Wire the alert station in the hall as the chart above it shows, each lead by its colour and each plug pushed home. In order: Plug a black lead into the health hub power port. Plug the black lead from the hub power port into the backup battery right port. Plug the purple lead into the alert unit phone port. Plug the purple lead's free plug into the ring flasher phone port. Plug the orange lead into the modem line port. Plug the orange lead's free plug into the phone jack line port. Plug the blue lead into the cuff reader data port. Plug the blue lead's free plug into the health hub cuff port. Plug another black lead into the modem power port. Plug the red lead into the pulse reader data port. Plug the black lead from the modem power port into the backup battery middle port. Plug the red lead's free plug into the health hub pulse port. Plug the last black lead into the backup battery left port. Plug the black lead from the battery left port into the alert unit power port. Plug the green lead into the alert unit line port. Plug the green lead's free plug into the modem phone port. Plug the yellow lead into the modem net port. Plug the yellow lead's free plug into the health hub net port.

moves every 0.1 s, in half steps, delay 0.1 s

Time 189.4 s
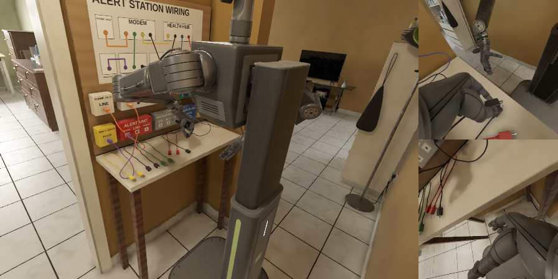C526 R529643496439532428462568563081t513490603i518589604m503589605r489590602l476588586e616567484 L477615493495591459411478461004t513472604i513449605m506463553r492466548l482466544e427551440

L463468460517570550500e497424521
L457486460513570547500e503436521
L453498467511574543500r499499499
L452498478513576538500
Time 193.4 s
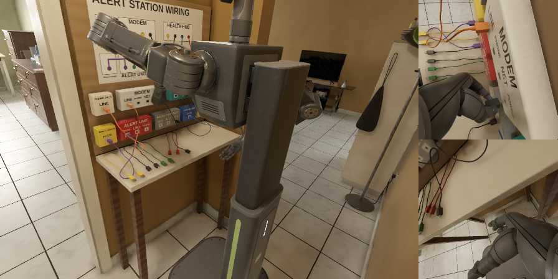C526 R529643496439533428462568563081t513490603i518589604m503589605r489590602l476588586e616567484 L438583518500549587535419546004t513472604i513449605m506463553r491464547l482465543e419507433

hold
L499498498
L498496501
L496496502
L496498502
L495498504498498496500
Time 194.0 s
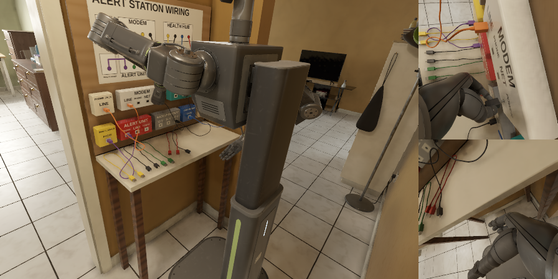C526 R529643496439533428462568563081t513490603i518589604m503589605r489590602l476588586e616567484 L438583518500549587535419546004t513472604i513449605m506463553r491464547l482465543e419507433

L494496505496496495500
hold
L496498502499498498500
hold
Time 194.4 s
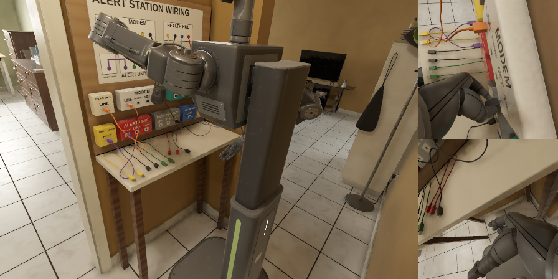C526 R529643496439533428462568563081t513490603i518589604m503589605r489590602l476588586e616567484 L437582519499551586533419548003t513472604i513449605m506463553r491464547l482465543e420507434

hold
hold
L493498503500500500500t504482493i504519492
L490498507499498498500
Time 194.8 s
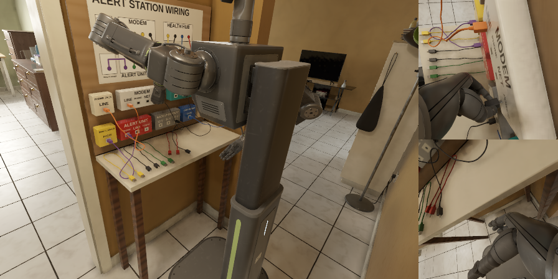C526 R529643496439533428462568563081t513490603i518589604m503589605r489590602l476588586e616567484 L437582519499551586532419548003t513472604i513449605m506463553r491464547l482465543e420508434

L487496510t504481493i500521491
L489496510499498498500t507482493i493522489
L489496510
L493498510t513482493i500521491
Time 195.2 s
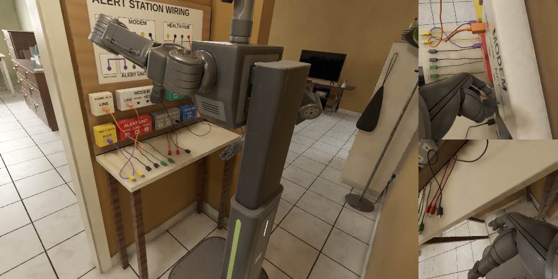C526 R529643496439533428462568563081t513490603i518589604m503589605r489590602l476588586e616567484 L436582520499552586530419550002t508470603i517449605m506463553r491464547l482465543e420508434

Lt510480492i503519492
L497498504500500500500
hold
hold
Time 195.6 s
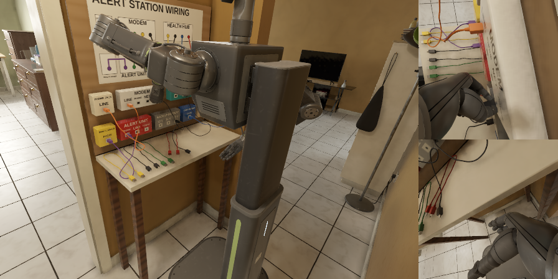C526 R529643496439533428462568563081t513490603i518589604m503589605r489590602l476588586e616567484 L435582521499552585530419550003t513472604i513449605m506463553r491464547l482465543e420508434

hold
hold
hold
L494500505504504503500
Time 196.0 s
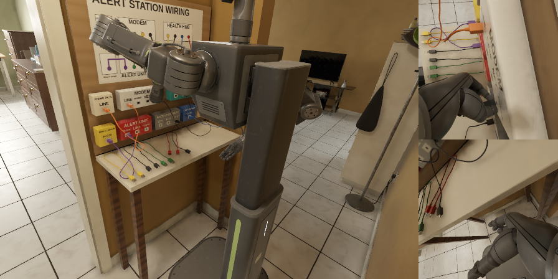C526 R529643496439533428462568563081t513490603i518589604m503589605r489590602l476588586e616567484 L435582521499552585530419550003t513472604i513449605m506463553r491464547l482465543e420508435

L490500507504506505500
L490498507504506505500
L490496507504504505500
L490498507
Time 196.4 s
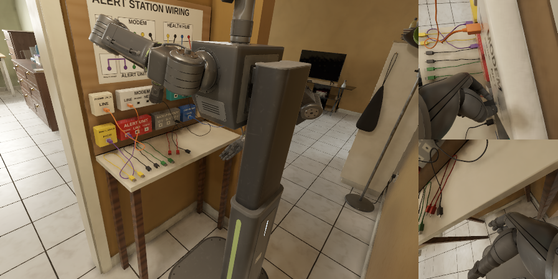C526 R529643496439533428462568563081t513490603i518589604m503589605r489590602l476588586e616567484 L435582521501551586533419548003t513471604i513449605m506463553r491464547l482465543e420508434

L489500505t506482493
L489502505
L491504504
L494504505
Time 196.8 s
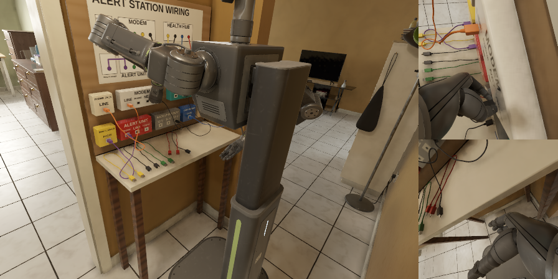C526 R529643496439533428462568563081t513490603i518589604m503589605r489590602l476588586e616567484 L435582521501550587535419547003t513471604i513448605m506463553r491464547l482465543e419508434

L494504507500500500500
hold
L497502508
L497500508i504521491
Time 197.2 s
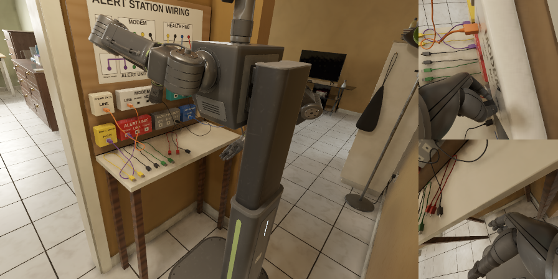C526 R529643496439533428462568563081t513490603i518589604m503589605r489590602l476588586e616567484 L435582521501550587535419547003t513471604i513448605m506463553r491464547l482465543e419509434

L497498508
L494498505i504521492
hold
L493500503
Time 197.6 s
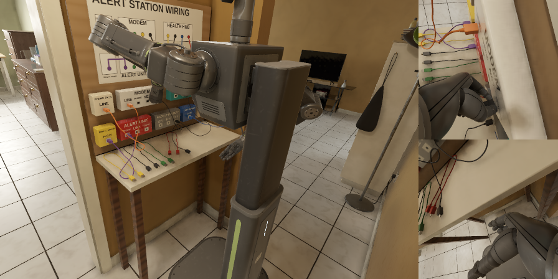C526 R529643496439533428462568563081t513490603i518589604m503589605r489590602l476588586e616567484 L435582521501550586535419547003t513470604i513448605m506463553r491464547l482465543e420509434

hold
hold
L496500502t503491497i502511496
L499500498t500499500i500500501
L501500497t500501500i500499500
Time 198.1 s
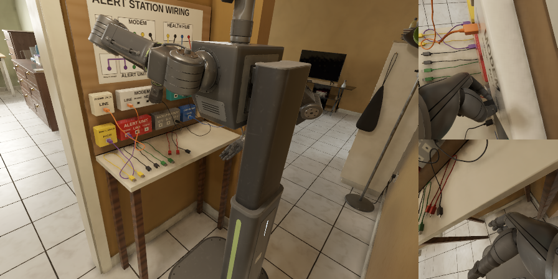C526 R529643496439533428462568563081t513490603i518589604m503589605r489590602l476588586e616567484 L435582521501550586535419547003t513471604i513448606m506463553r491464547l482465543e419509434

L503500496t500502500i500499500
L507502492504496505500i500499499
L511502486509494509500t501502500i500497500
L514502482512492512500t500505500i500496499m500500503r500500502l500500502e498510501
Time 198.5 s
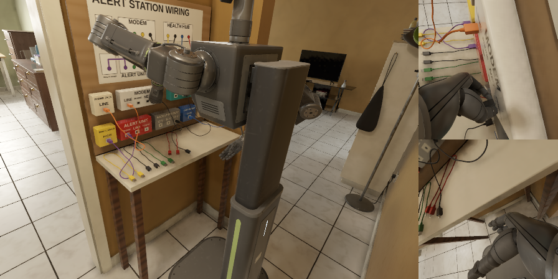C526 R529643496439533428462568563081t513490603i518589604m503589605r489590602l476588586e616567484 L435582521500550587535419546007t513473604i513446606m506463553r491464547l482465543e419508434

L514500482513490514500t499502501i500504500m499501509r501502509l501502507e496518500
Lt499502501l501502507
L504500494r500501506
L502500499i501507500
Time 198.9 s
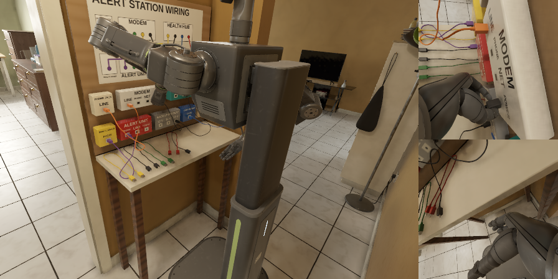C526 R529643496439533428462568563081t513490603i518589604m503589605r489590602l476588586e616567484 L437583519492543590539418543009t512477605i513446606m505464560r492466554l482467548e419510434

L501500502t500498499i500503499
Lt501492498i501507497r500500499
L500500500t501486496i502512495m500500498r500500498l500500498
L500500500t502481494i504519492r500500497
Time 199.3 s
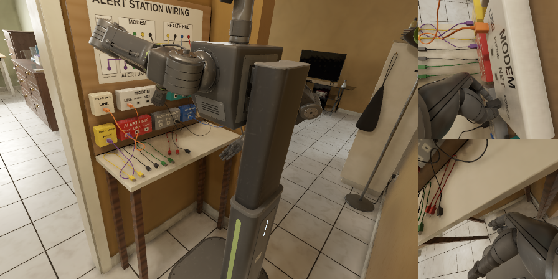C526 R529643496439533428462568563081t513490603i518589604m503589605r489590602l476588586e616567484 L437583519492543590539418543006t513475604i513450605m505464562r492466555l482467550e419511434

Lm500500497l501500498
Lm500500497r500500498l501500498
Lr500500498
Lm500500497r500500498l500500498
hold
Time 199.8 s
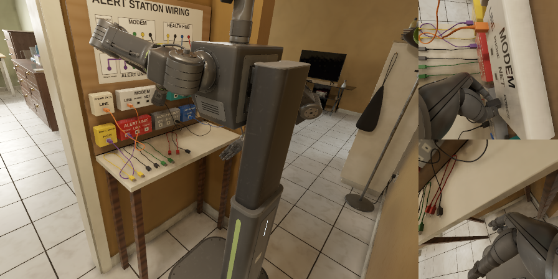C526 R529643496439533428462568563081t513490603i518589604m503589605r489590602l476588586e616567484 L437583519492543590539418543004t513474604i513451605m505463558r492466552l483467547e419511435

Lm500500497r500500498l500500498
Lt502481493r500500498
L495498503499500498500i504519492m500500498r500500498l500499498
L492496506496502495500
L490496507494502492500t502481493i504520491m500499498r500499499
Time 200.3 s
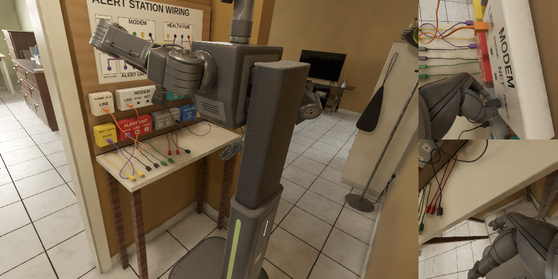C526 R529643496439533428462568563081t513490603i518589604m503590605r489590602l476588586e616567484 L437583520492544590538418543004t512473604i513450605m505463555r492467549l482467544e419511435

L488496508494502492500
L489496510
L491498509498500496500
L491498509t506482493i504520491r500499499l500499499
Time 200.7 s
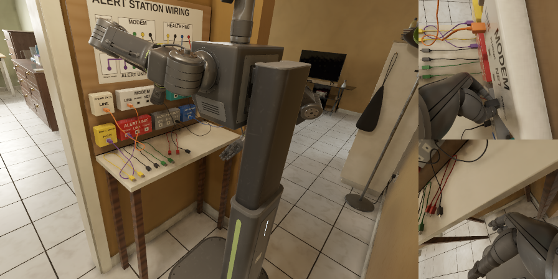C526 R529643496439533428462568563081t513490603i518589604m503589605r489590602l476588586e616567484 L436583520495547588535418546004t510472603i513450605m505462553r492466548l482466543e419511434

L493498508499500498500
hold
hold
Lt507484494r499499499
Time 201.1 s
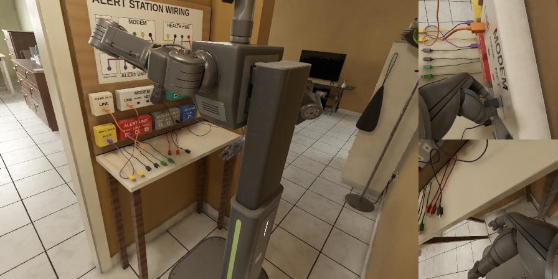C526 R529643496439533428462568563081t513490603i518589604m503589605r489590602l476588586e616567484 L436582520496548588534418546003t510471603i513449605m505462553r492465547l482465543e419511434

hold
L493500508500498500500
L491498509497498499500
L491496509496498497500
L491494509
L490496507t508484494
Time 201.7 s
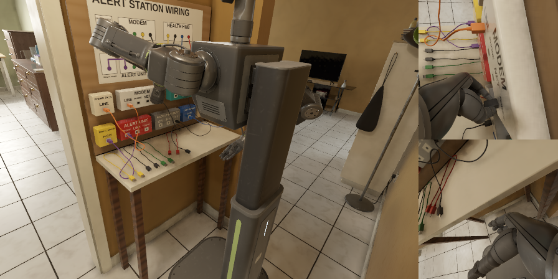C526 R529643496439533428462568563081t513490603i518589604m503589605r489590602l476588586e616567484 L436582520496550587533419548003t510471603i513448605m505462553r491464547l482465542e419511434

L489498505
L490500502
L490502502
L493504503
L494504505
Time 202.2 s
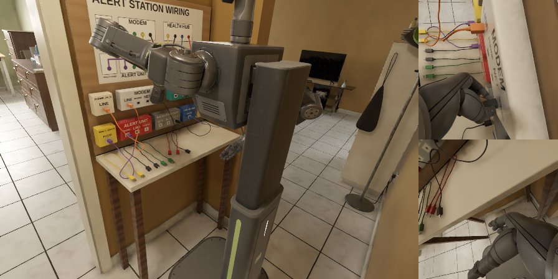C526 R529643496439532428462568563081t513490603i518589604m503589605r489590602l476588586e616567484 L435582521496550587533419548003t510471603i513449605m505462553r491464547l482465542e419511434

L494502507
L495500509t508483494i504522491
L495498509i504521491
L495496509i504521492
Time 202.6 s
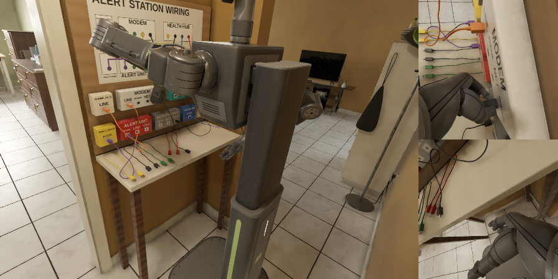C526 R529643496439533428462568563081t513490603i518589604m503589605r489590602l476588586e616567484 L436582521496550587533419548003t511471603i513449605m505462553r491464547l482465542e419511434

L494496507t508484494
L494498505
L493500503
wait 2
L496500502t504492498i502511497
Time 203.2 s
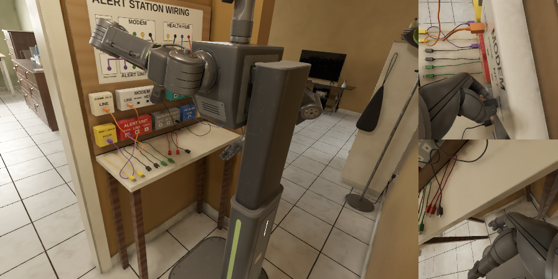C526 R529643496439533428462568563081t513490603i518589604m503589605r489590602l476588586e616567484 L436582521496550587533419548003t512471603i513448606m505462553r491464547l482465542e419511434

L499500498t499500500i500500501
L501500497t500501500i500499500
Lt500501500i500499500
L506500493504500505500t501502500i500498499
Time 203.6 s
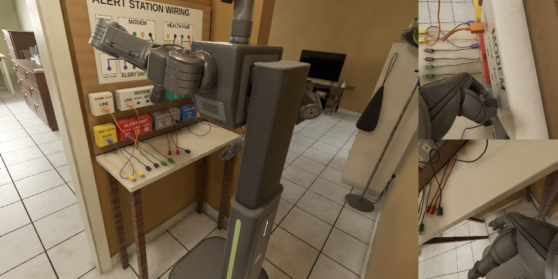C526 R529643496439533428462568563081t513490603i518589604m503589605r489590602l476588586e616567484 L435582521496550587533419548006t511473603i513447606m505462553r491464547l482465542e419511434

L507500488509500509500t501502500i500497500
L510500484510500513500t501505500i500496499m500501504r500501503l500500502
L508500485511500510500t500500501i500505500m500501510r500502509l501502508
L505500491508500507500t500497501
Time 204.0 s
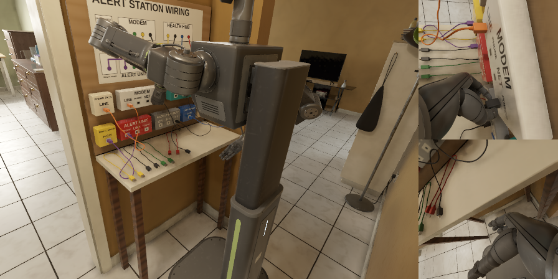C526 R529643496439533428462568563081t513490603i518589604m503589605r489590602l476588586e616567484 L437583519493545589537418544011t512476604i513443606m505463555r491465548l482465544e419510434

Lt500496501
L502500499t500495500i501506499l500500501
L502500499t500496499i501507498
L500500500t501489496i502514495m500500498r500500498l500500498
L500500500t502482493i504520492m500500497
